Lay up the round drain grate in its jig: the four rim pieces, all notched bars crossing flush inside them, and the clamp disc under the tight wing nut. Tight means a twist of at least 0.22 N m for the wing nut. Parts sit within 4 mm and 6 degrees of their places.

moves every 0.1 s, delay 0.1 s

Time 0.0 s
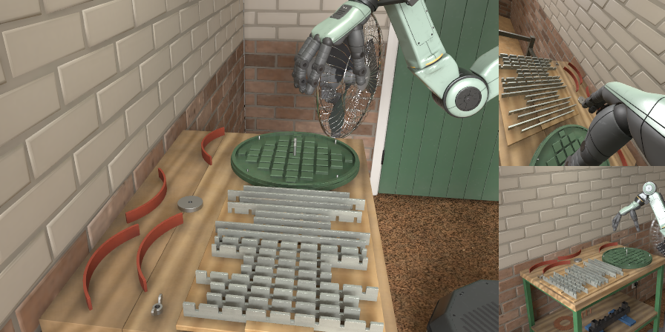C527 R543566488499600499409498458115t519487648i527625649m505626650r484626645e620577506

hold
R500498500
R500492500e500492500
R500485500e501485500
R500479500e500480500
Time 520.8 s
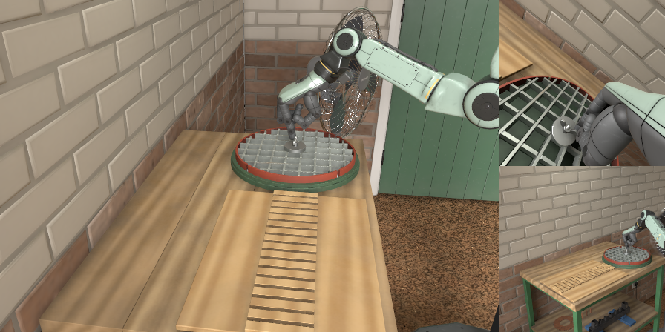C527 R528610526499600500401499516000t528553596i523561650m508552589r487548580e623572472

R506500498i499502500
R506500497
R505500496
R505500496
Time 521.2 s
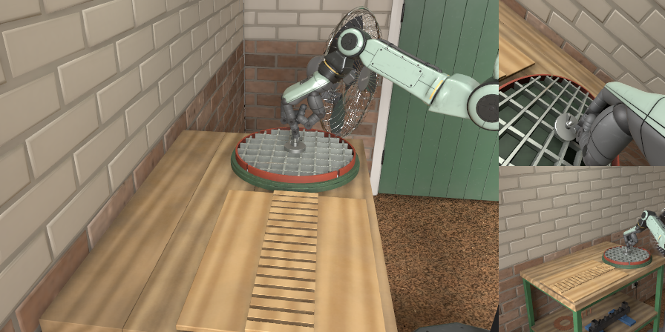C527 R530610525499600500401499516000t528553596i522561650m508552589r487548580e625572471

R504500495
R503500494
R503500494i500501500
R502500494
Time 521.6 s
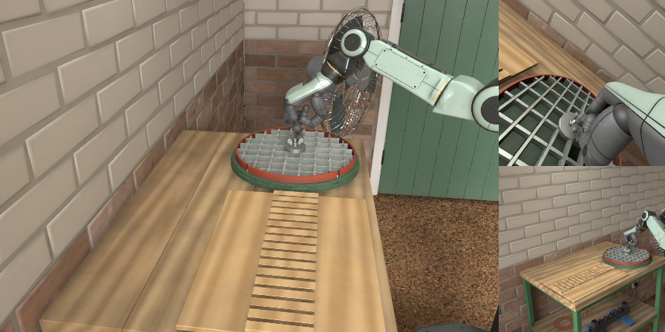C527 R531610523499600500401499516000t528553596i522561650m508552589r487548580e626573470

R500500493
R500499492
R500499492
R500500501500500500500
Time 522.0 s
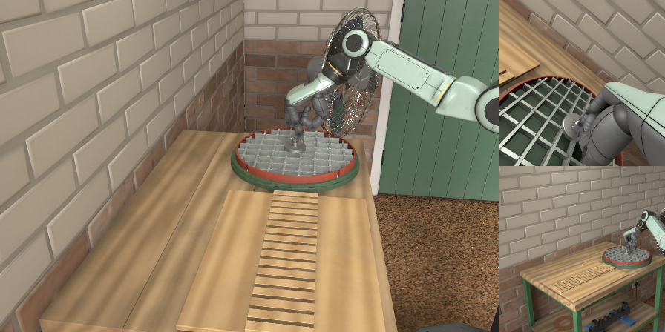C527 R532610521499600500401499516000t528553596i523560650m508552589r487548580e627573468

hold
R499500501i499502501
Ri500501500
Ri500499500
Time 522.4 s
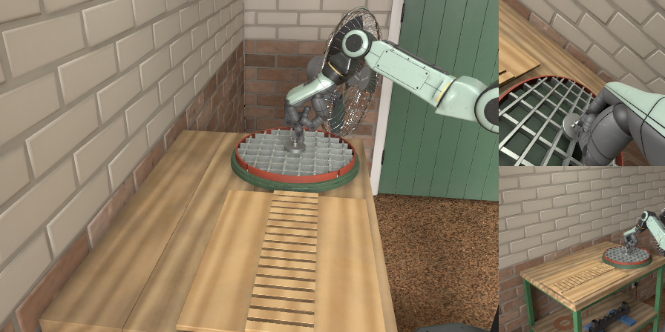C527 R532610521499600500401499516000t528553596i523560650m508552589r487548580e627573469

hold
Ri500498500
R500498500
R501496501
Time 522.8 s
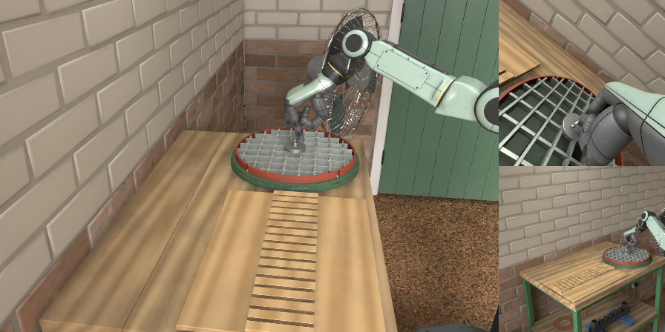C527 R532610521499600500401499516000t528553596i523558649m508552589r487548580e627573469

R501495501
R500494500
R499492500500498500500
R498491500500494500500
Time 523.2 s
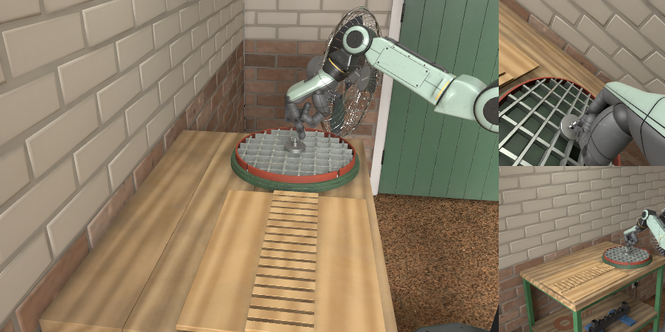C527 R532608522499600500401499515000t527553596i523557649m508552589r487548580e627573469

R496492499500491500500
R495495499500488500500
R494497499499487500500
R494497499499487500500
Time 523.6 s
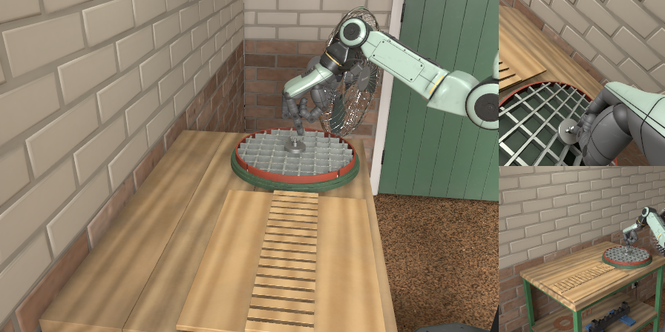C527 R530605521498600500400498500000t527553596i523557649m508552589r487548580e624572472

R495498499500489500500
R495498500500490500500
R496499499500492500500
R497499499500494500500
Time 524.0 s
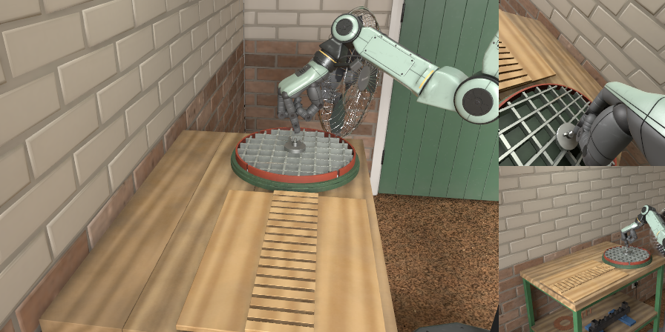C527 R527604521498600500401498483000t527553596i523557649m508552589r487548580e619571476

R498500499499496500500
R499500500499497500500
hold
hold
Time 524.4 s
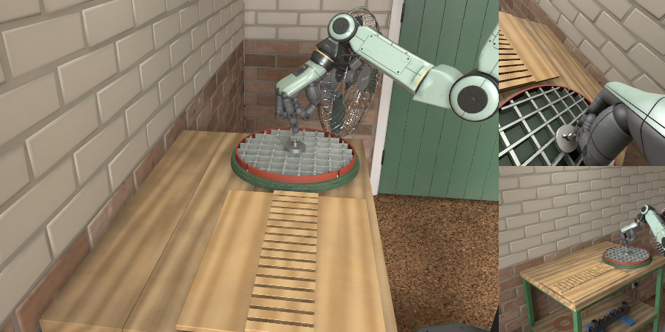C527 R527604521499600499403498478000t527553596i523557649m508552589r487548580e618570478

hold
Rt499501504i499505502
Rt498498521i497523505
Rt496477545i497543504
Rt494443545i498553499
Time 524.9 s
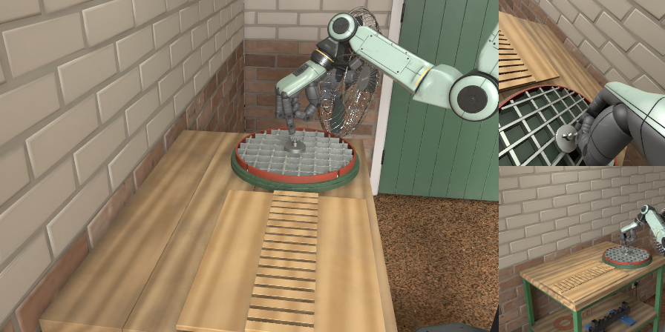C527 R527604521499600499403498478000t526552612i521573653m508552589r487548580e618570478

Rt494440526i499541496
Rt497463505i499528494
Rt499486498i500512497
Rt500494499
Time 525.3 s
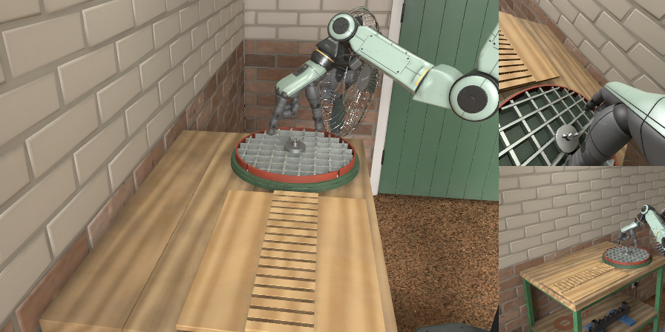C527 R527604521499600499403498478077t520492649i519623649m508552589r487548580e618570478

hold
Rt500500501i500499500
Ri500501500
Rt500503501i500499500
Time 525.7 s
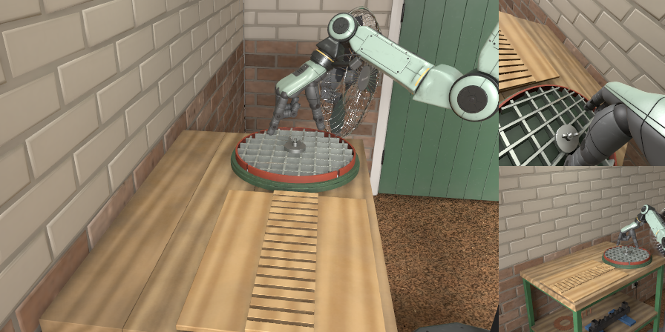C527 R527604521499600499403498478081t520487648i520622649m508552589r487548580e618570478

R500501500i500499501
Rt500506502i500493502m500500498r500500498
Rt500501500i500496500m499500500r500500501
Rt500503500i500498500m500500501r500500501
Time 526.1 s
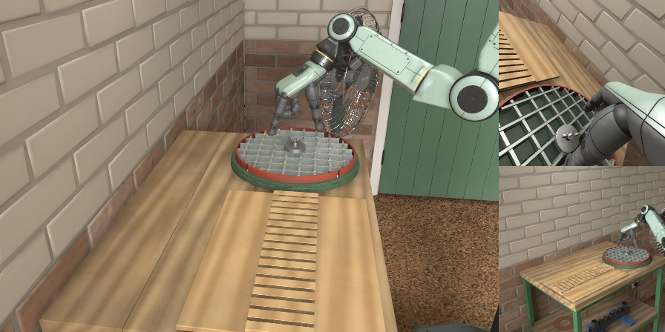C527 R527604521499600499403498478073t520493649i520617651m508552588r487548579e618570478

Rt500503500r500500501
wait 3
Ri500507498
Rt500504501i500503500m500500498r500500498
Rt499500499i499507498m499500500r500500499
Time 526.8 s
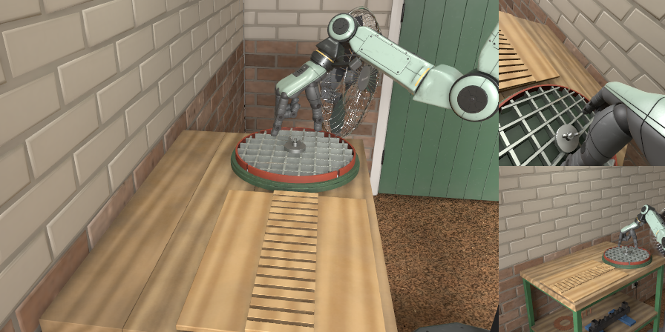C527 R527604521499600499403498478067t520496649i520612652m508552590r487548580e618570478

Ri499503498m500500501r500500501
Rt500498499i500503499m500500501r500500501
Rt500506501i500495501m500500498r500500498
R500501500t500503500i500498500m500500499r499500500
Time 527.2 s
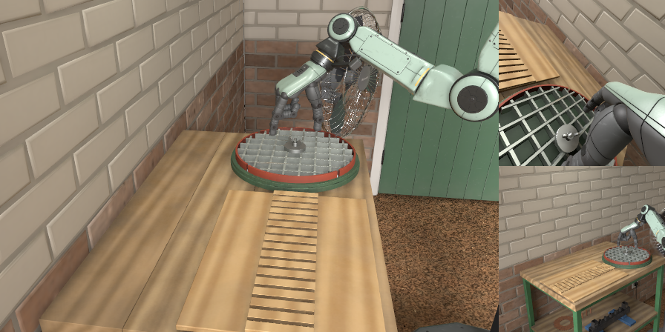C527 R527604521499600499403498478070t519496648i519617650m508552590r487548580e618570478

R500501501t500503500i500497500r500500501
Ri500499499m500500501
Rt500499500
Rt500504500i500498500m500500499r500500499
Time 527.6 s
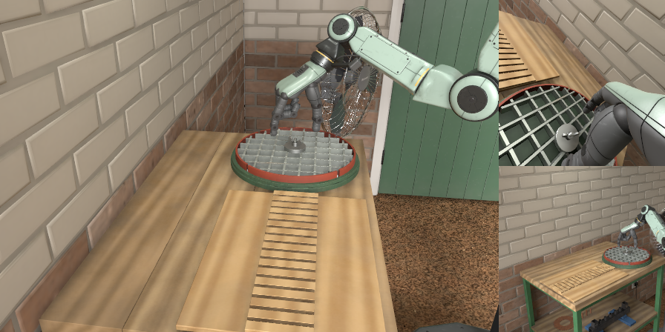C527 R527605521499600499403498478063t519501649i519613650m508552589r487548580e618570478

Rt500501500i500499500m500500501r500500499
R500501500t500503500i500496500m500500501r499500500
Rt500504500i500494500r500500501
R500502500
R500502499t500505500i500495500
Rt500506499i500493497
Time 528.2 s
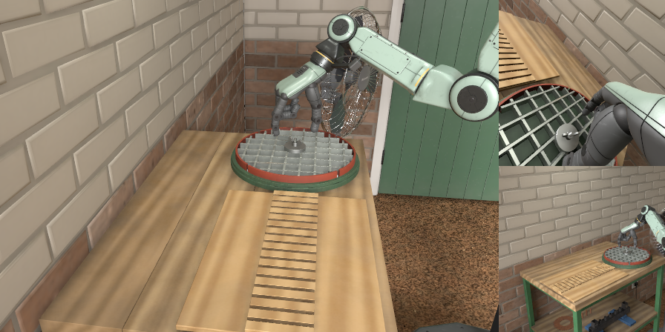C527 R527605521499600499403498478055t520505649i520607650m508552590r486548580e618570478

R500501499t500508494i500491491
R500502500t501510487i500493491
R501503500t502510482i501496491
R501503500t502508486i502495489
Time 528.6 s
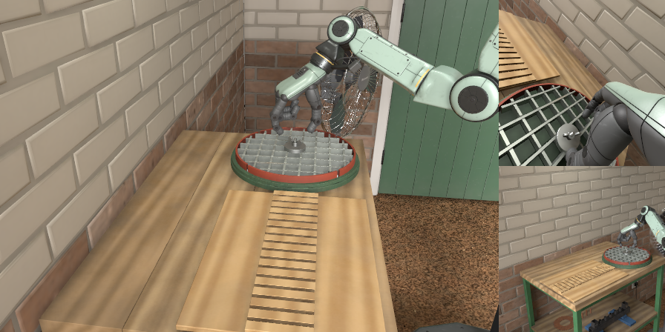C527 R527606521499600499403498478039t520516642i520596642m508552590r487548580e618570478

R501503499t501504493i502495491
R500504499t500505498i501494495
R499505500t500504500i501495499
R499506500t500507500i501493500
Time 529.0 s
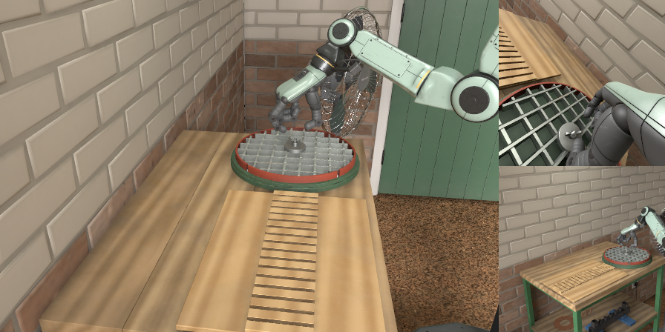C527 R527607521499600499403498478028t522524629i522590631m508552590r487548580e618570477

R500506500t501507500i501494500
R500505500t500507500i500495500
R500503500t500507500i500495500
R500502500i501495500
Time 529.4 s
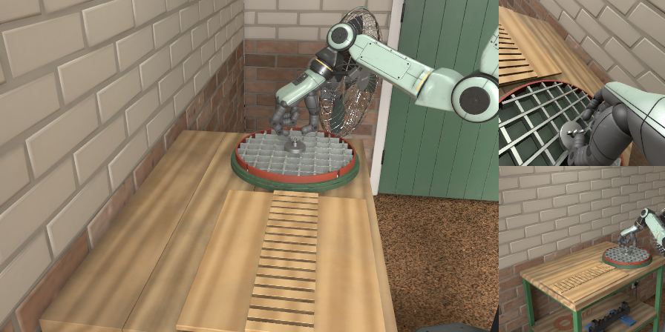C527 R527610521499600499403498478015t522533629i523581631m508552590r487548580e618570477

Rt500499500i501495500
Rt500499500
R500500500i500499500
Rt500501499i500497499m500500499r500500499
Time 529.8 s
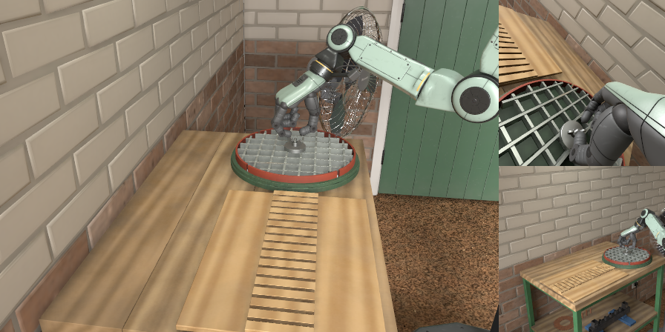C527 R527610521499600499403498478009t522536629i524575631m508552590r487548580e619570477

Ri500500499m500500499
Rt500501500m500501500
Ri500501500m500500501
Rr500500501
R501501500
hold
R500502500
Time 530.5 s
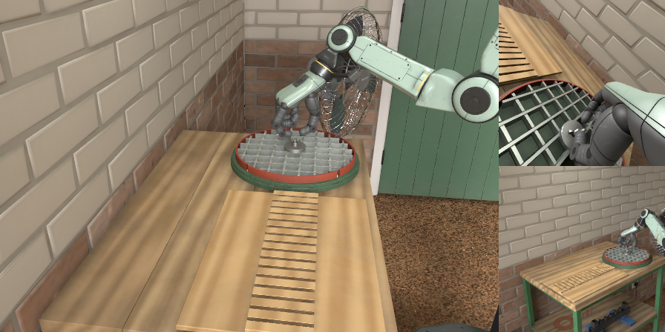C527 R527611521499600499403498478008t522537629i524575630m508552590r487548580e619570477

R500502500
R500503500
R500504500
R499504500
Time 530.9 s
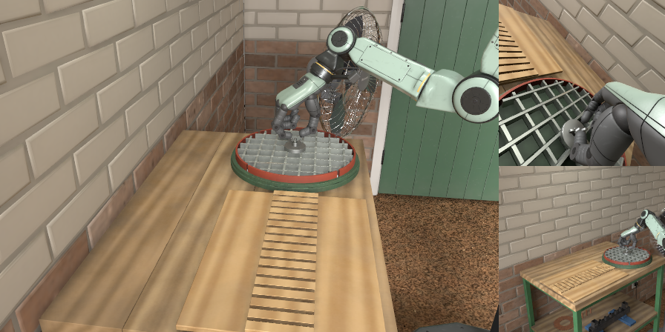C527 R527612521499600499403498478008t522537629i524575630m508552590r487548580e619570477

R499504500
R499504501
R499504501
R499503500
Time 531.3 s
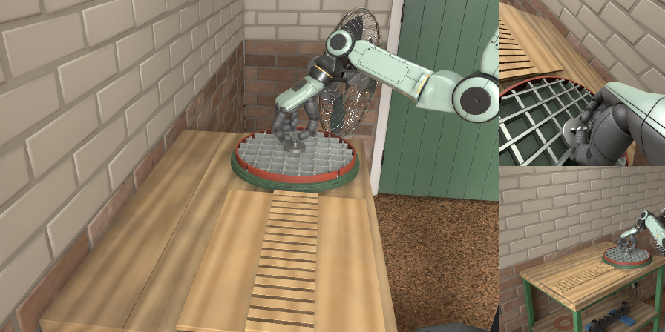C527 R526614521499600499403498478008t522537629i524575630m508552590r487548580e619570477

R500503499
R500503500
R500502500
R500501500
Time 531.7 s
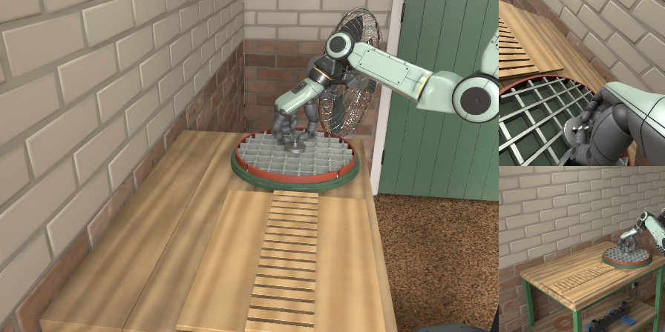C527 R526615521499600499403498478008t522537629i524575630m508552590r487548580e619570477

R501502499
hold
R500500500
hold
hold
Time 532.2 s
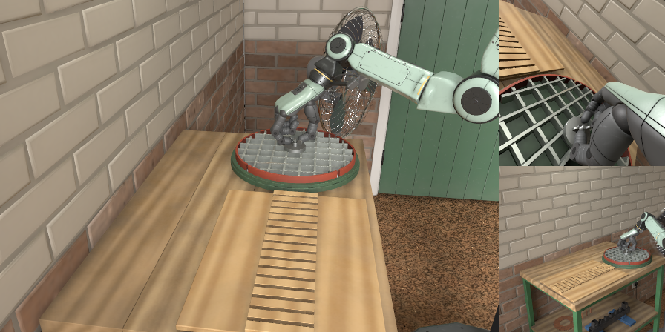C527 R526616521499600499403498478008t522537629i524575630m508552590r487548580e619570477

R500500500500502500500
R500499500500504500500
R501499500500506500500
R501500500500508500500
R501500500501510500500
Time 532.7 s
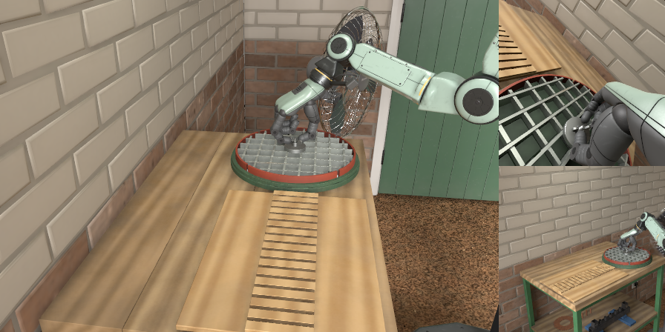C527 R526615521499600499401498483008t522537629i524575630m508552590r487548580e620571476

R501500500501511500500
R501500500500511501500
R500500500500511501500
R500501499500511500500
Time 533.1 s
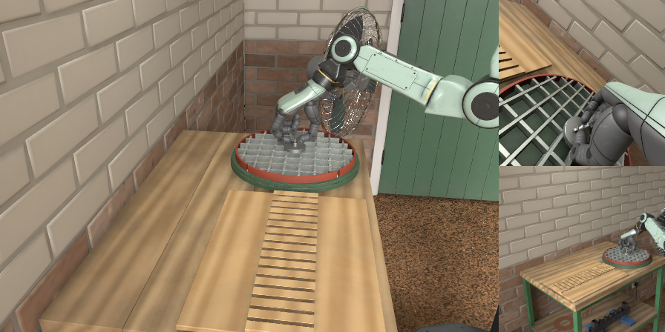C527 R527615521498600500400498499008t522537629i524575630m508552590r487548580e623572472

R500500500500511500500
R501500500500511500500
R501500500500511500500
R501500499500511500500
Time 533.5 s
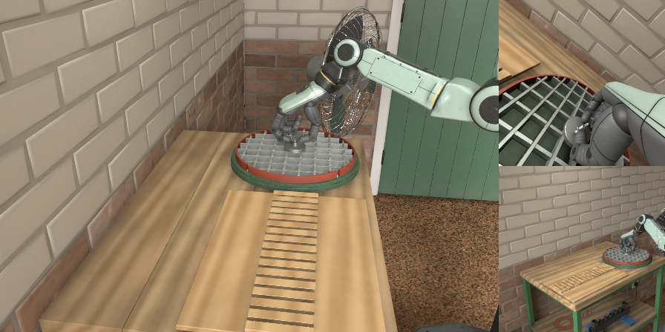C527 R527616521498600499401498516008t522537629i524575630m508552590r487548580e625572470

R501500500501512500500
R501500500501512500500
R501500500500511500500t502501500
R501500501500511500500
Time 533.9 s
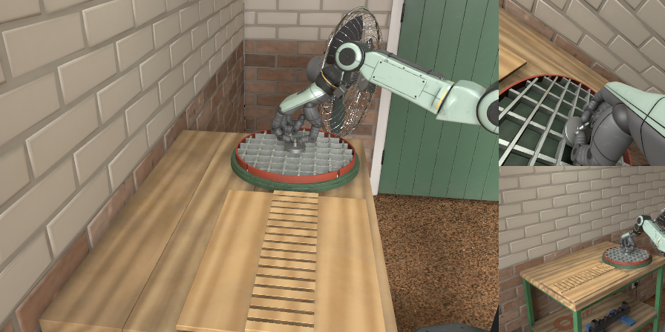C527 R527616521498600500405498531008t521537629i524576630m508552590r487548580e627573467

R501500501500511500500t503501500i499499501
R501500501500511500500i499499500
R502500501500511500500i499499500
R502500501500509500500t503502499
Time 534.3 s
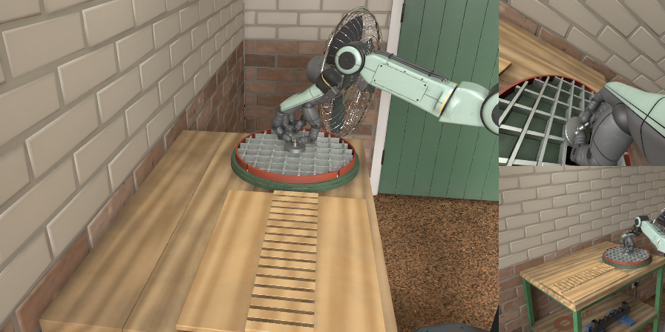C527 R528615521498600500413498548008t521537629i524575631m508552590r487548580e628573466

R502500501500506500500
R502500501500504500500
R502500501500504499500t503502499
R502500501500504499500
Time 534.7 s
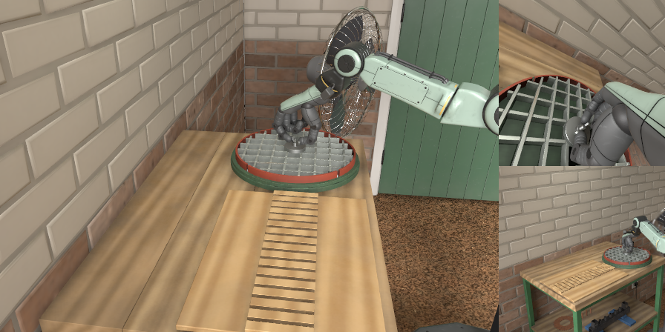C527 R528616521498600500418498557008t521537629i524575631m508552590r487548580e629573465

R501500501500504500500t502502499
R501500501500504500500
R501500501500504500500
R501500501500504500500
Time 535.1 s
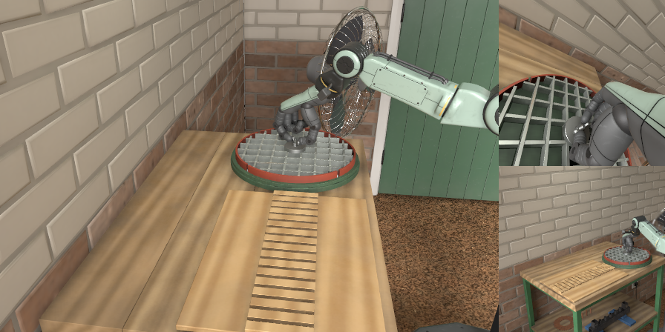C527 R528616521498600501421498562008t523537629i524575631m508552590r487548580e629573465

R501500501500504500500
R501500501500504500500t501502499
R501500500500505500500
R501500500500507500500
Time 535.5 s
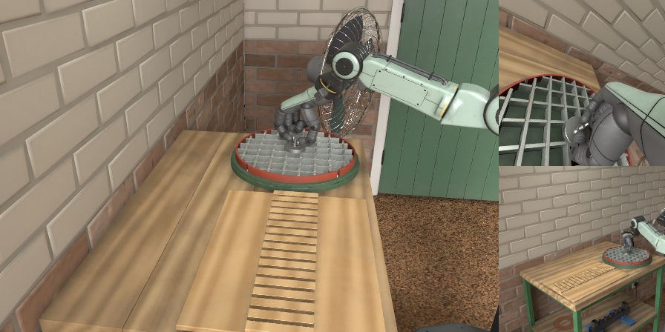C527 R528616521498600501425498566008t523537629i524575631m508552590r487548580e629573464

R501500501500510500500
R500500500500511500500
R501500500500512499500t501503499
R501500500500512499500
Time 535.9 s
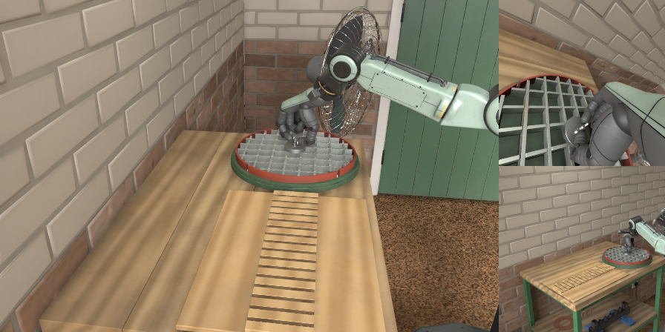C527 R528616521498600501434498575008t522537629i524575631m508552590r487548580e628573464

R501500500500512500500t502503499
R502500500500512500500
R502500500500511500500i500498499
R501500500499508500500t503503499
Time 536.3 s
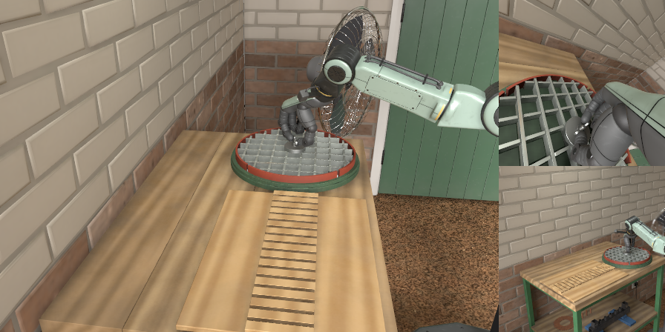C527 R528615521498600502447498585008t521537629i523576631m508552590r487548580e626573464

R501499500499506500500
R502499500500505500500t504504499
R500500500500498500500
hold
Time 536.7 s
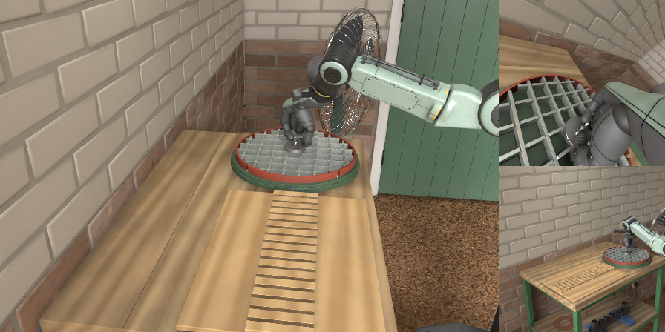C527 R528615520498600501457498590008t521537629i524576631m508552590r487548580e625573464

hold
Rt504504498
Ri500497499
R500500500500501500500
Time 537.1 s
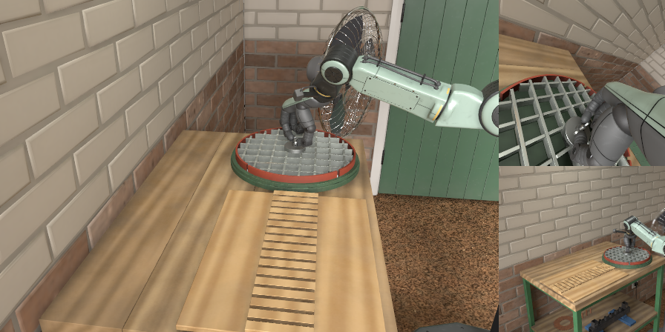C527 R528615520498600501454498589008t522537629i523576631m508552590r487548580e625573464

R500500500500503500500
R500500500500504500500
R500500500500505500500t505504498
R500500500500506500500
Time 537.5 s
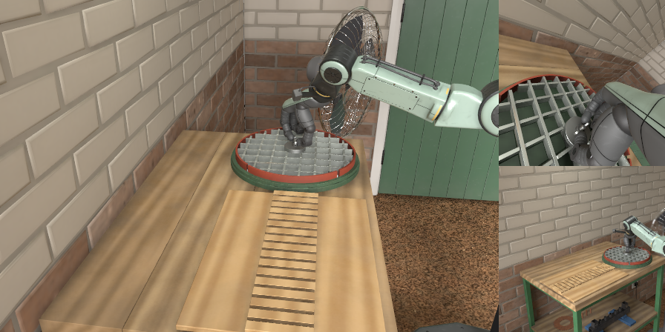C527 R528616520498600501456498590008t521537629i524576631m508552590r487548580e625573464

R500500499500505500500t505505498
R500499499500504500500
R500499499500503500500
R500499499500503500500t506505498i500497498
